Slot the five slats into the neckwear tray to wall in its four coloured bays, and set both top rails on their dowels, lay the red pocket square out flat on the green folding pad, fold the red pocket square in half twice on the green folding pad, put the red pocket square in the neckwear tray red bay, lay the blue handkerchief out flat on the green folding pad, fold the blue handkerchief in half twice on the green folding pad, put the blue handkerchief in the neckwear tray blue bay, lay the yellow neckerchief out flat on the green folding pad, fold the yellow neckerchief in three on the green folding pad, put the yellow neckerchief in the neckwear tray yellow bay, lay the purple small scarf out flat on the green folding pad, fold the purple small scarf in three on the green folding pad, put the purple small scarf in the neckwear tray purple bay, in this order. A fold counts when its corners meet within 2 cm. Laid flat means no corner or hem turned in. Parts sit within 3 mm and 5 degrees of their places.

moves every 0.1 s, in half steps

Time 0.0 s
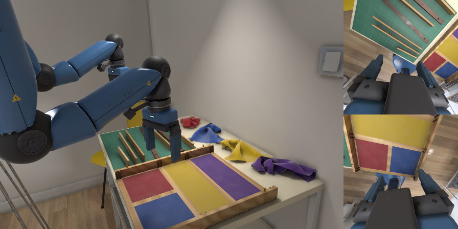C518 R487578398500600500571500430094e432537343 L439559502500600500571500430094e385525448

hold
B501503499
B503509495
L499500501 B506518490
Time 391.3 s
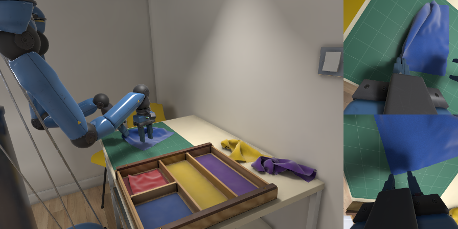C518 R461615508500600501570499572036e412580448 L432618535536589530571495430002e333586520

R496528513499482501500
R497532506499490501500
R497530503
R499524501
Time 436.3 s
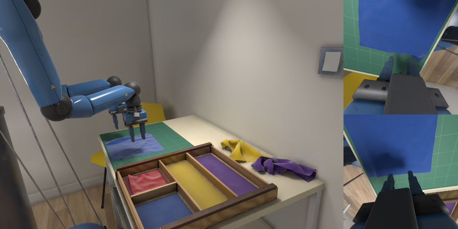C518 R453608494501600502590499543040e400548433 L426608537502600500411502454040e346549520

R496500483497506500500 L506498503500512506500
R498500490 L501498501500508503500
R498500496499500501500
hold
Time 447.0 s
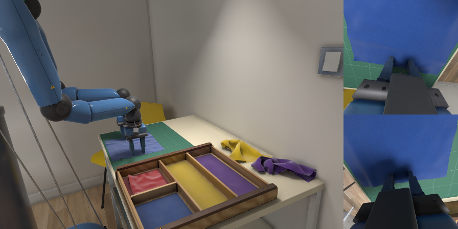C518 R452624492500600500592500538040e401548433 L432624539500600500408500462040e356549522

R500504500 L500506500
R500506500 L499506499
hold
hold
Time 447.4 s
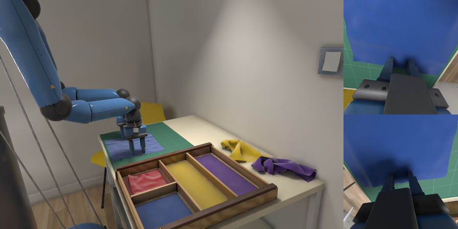C518 R452624492500600500592500538040e401548434 L432625539500600500408500462040e356548522

hold
hold
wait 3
R500504500500500500493 L500506500499500499493
hold
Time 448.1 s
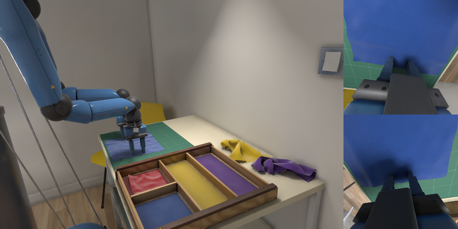C518 R452624492500600500592500538040e401548434 L432625539501600500408501462040e356549522

R500506500 L499504499500500500500
R500506500500500500504 L499504499500500500504
L500506500
hold
R500506500501500501494 L500506500500500500494
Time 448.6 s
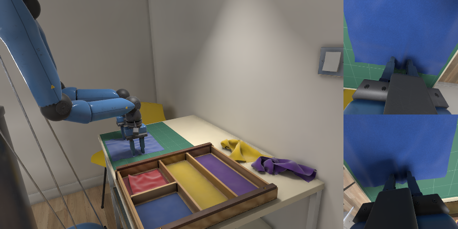C518 R452624492500600500592500538034e401548434 L432625539501600500408501462034e356549522

hold
L500504500
hold
R500504500 L500506500
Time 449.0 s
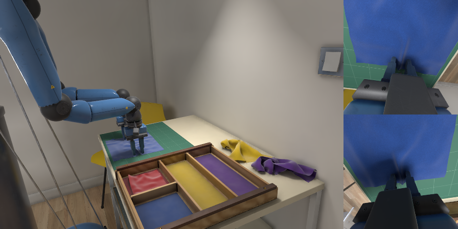C518 R452624492500600500592500538028e401548434 L432625539500600500408500462028e356549522

hold
R500506500500498500493 L500506500500500500494
hold
hold
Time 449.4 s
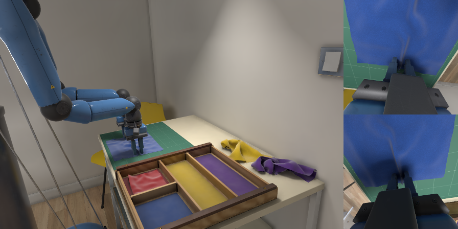C518 R452624492500600500592500539021e401548434 L432625539500600500408500462022e356549522

hold
R500506500500500500494 L499504501500500500493
hold
L500506500
hold
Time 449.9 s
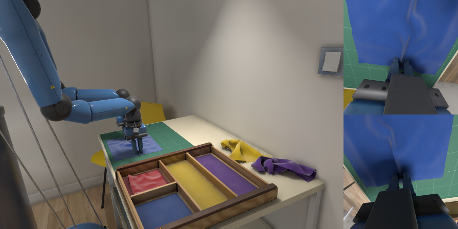C518 R452624492500600500592500539016e401548434 L432625539500600500408501462016e356549522

R500506500500500500494 L500506500500500500494
hold
hold
hold
R500506500500500500496 L500506500499500501497
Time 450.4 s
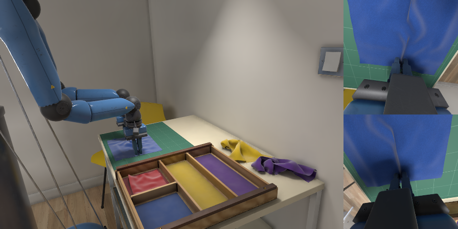C518 R452624492500600500592500539010e401548434 L432625539500600501408501462010e356549522

hold
hold
hold
L499504501499500499495
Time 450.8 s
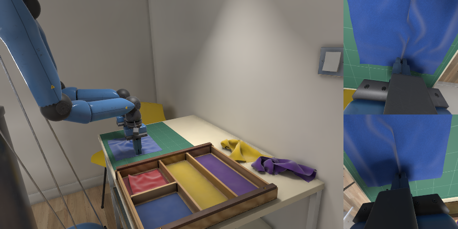C518 R452624492501600500592499539005e401548434 L432625539500600500408500462005e356549522

hold
L500506500500500500500
hold
hold
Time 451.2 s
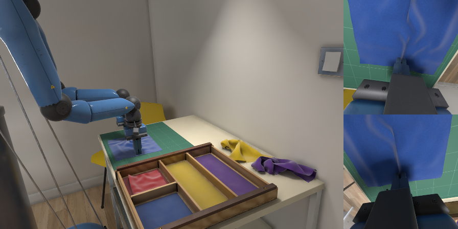C518 R452624492501600500592499539005e401548434 L432625539500600500408500462002e356549522

hold
hold
hold
hold
hold
hold
hold
hold
hold
hold
hold
hold
hold
L500504500
hold
L500506500
hold
hold
hold
hold
hold
hold
hold
hold
hold
hold
L500504500
hold
L500506500
hold
hold
hold
hold
hold
hold
hold
hold
hold
hold
L500504500
hold
L500506500
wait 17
R500502500 L500500500
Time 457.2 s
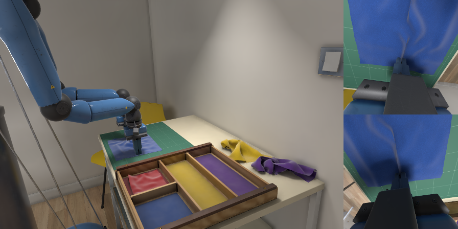C518 R452624492501600500592499539005e401548434 L432625539500600500408500462002e356549522

R501498499 L500494500
R501490499500500503495 L499486501
R500480500 L499480501500498500500
R500474500 L499478499
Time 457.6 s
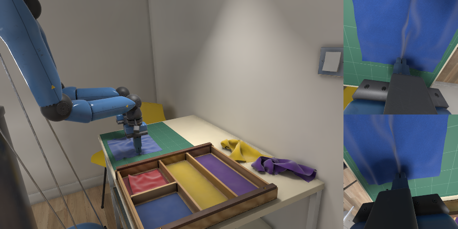C518 R452622492499600500592500539002e401548433 L432622540501600500408500461002e355549522

R500474500500498500500 L499476499
R503474503 L501472501500498500500
R506470503 L507470504
R510466507 L510466507
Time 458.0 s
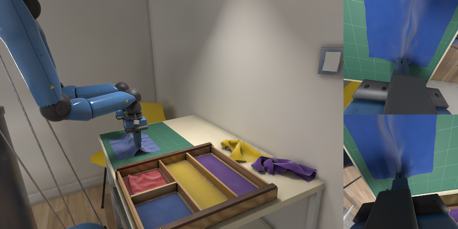C518 R453616493499600500592500540002e400548433 L432616540501600500408501460002e354549522

R513460509 L513460509
R513456509 L513456509
R516456509 L515454511
R519458512 L518456513
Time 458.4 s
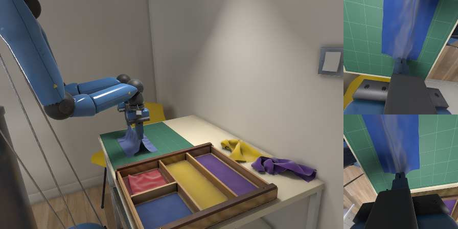C518 R456606495499600500592500540002e403547435 L436605542501600500408501460002e357548523

R522460515 L522460515
R528466520 L526468519
R531472523 L531474523
R534476525 L532476524
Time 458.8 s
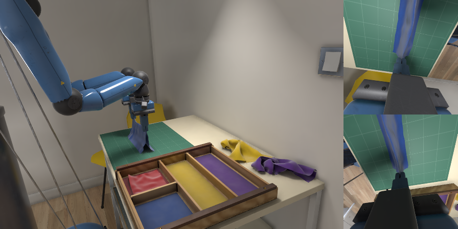C518 R462599499499600500592501540002e408545440 L441599546501600500408500460002e364547525

R537478525 L535478524
R537482525 L537482525
R537486525 L539486525
R541492526 L539492525
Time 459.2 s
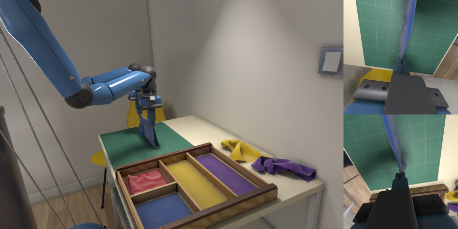C518 R471595505499600500592501540002e415542447 L450595552500600500408500460002e373545528

R541498526 L541498524
R536500522 L536500522
R531498520 L531498520
R522498515 L522498515
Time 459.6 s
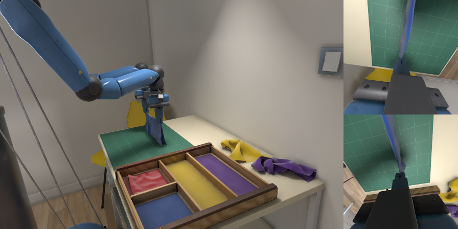C518 R478595510499600500592501540002e422537453 L457595556500600500408500460002e381541531

R516498509 L515498511
L507498504
hold
hold
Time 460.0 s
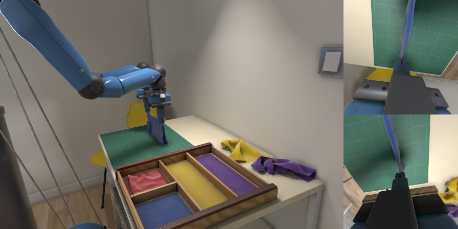C518 R480595511499600500592500540002e424536455 L459595558500600500408500460002e383540532

hold
hold
hold
hold
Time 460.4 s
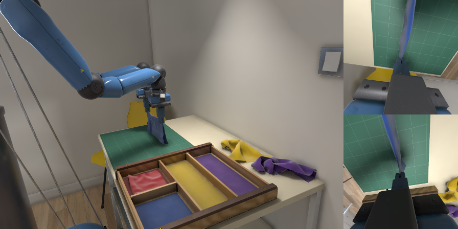C518 R480595511499600500592501540002e424536455 L459595558501600500408500460002e383540532

hold
hold
hold
hold
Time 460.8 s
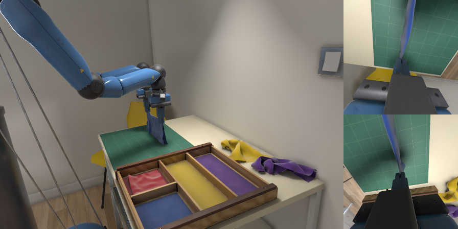C518 R480595511499600500592501540002e424536455 L459595558500600500408500460002e383540532

R494502497500500497500 L494502497501500499500
R486504495503500494500 L486504495503500497500
R477504490504500493500 L478506491503500494500
R473504489504500490500 L474506490504498490500
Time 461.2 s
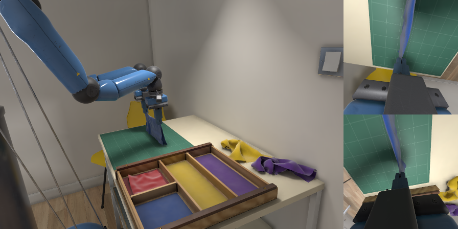C518 R477596509504600502592496540002e420539452 L456596556504600502408504460002e379542531

R468508487505498488500 L471508487505498488500
R468510485505500488500 L468510485504500490500
R468510485505500488500 L468512485504500490500
R468512487505500488500 L468512487505500488500
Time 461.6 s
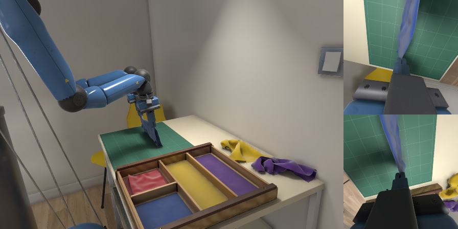C518 R470598506513599506591486540002e410544444 L449598553512599505409513460002e368546527

R470512486505500488500 L468512487505500488500
R470512486504500490500 L468512485505500488500
R470512486504500490500 L468512485505500488500
R470514486505500488500 L470512486505500488500
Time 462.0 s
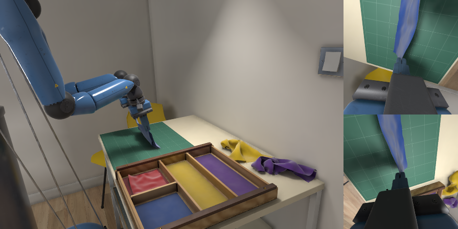C518 R463601503521597509589477539002e402547436 L442601550521597509411523461002e355549522

R470516486506500487500 L471514487506500487500
R470518486506500487500 L472518486506500487500
R471520487506500487500 L474520487506500487500
R473522489506500487500 L473520489506500487500
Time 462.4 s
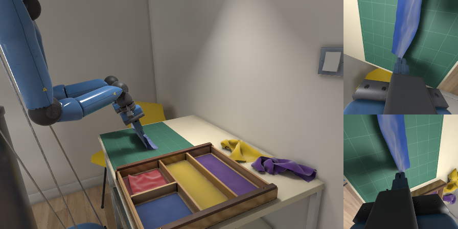C518 R457604501529595513587468538002e394549427 L437604548529595513413532462002e343549519

R474522490506500487500 L473520489505500486500
R473522489506500487500 L473522489505500486500
R474520487506500487500 L474522490506500487500
R474520487506500487500 L475520488506500487500
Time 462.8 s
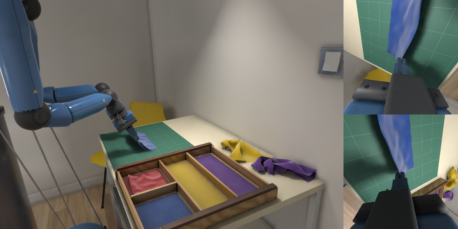C518 R451610498540590518583456536002e389549419 L430610545540590518418543463002e331548516

R475522488506500487500 L475522488505500486500
R477524490506498487500 L475524488505500486500
R477524490505498486500 L475524488506500487500
R475526488505500486500 L477524490506500487500
